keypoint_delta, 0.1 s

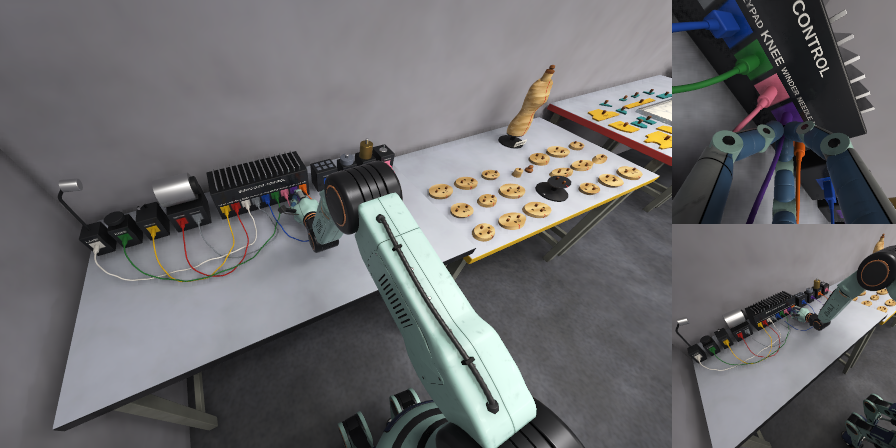R -139 634 700, -40 17 90, 74 -51 43, 2, tips 0 -9 147, 7 5 148, -8 5 147. Base. Camera 681, 0 75 67, 100 0 0

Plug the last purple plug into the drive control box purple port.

R501500499503500502497504498t500511494i498496499m507496496 B500500500
